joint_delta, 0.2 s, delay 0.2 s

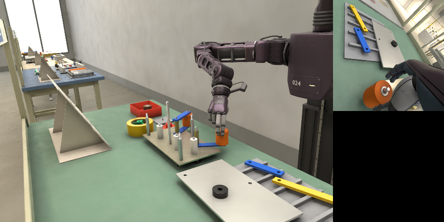R joints 92 57 -105 133 55 -50 43, 415 -91 87, 3 -1 -100, 71 71 1, 57, tips 12 4 105, 19 74 106, 5 73 106, -8 36 48, -18 34 44. Torso joints 656. Base. Camera 968 615 445, -42 -86 -30, -89 46 -7

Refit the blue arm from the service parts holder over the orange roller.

R498367556516453339736510t500496500i500505499m500506500r500499506l500498506 B500500500
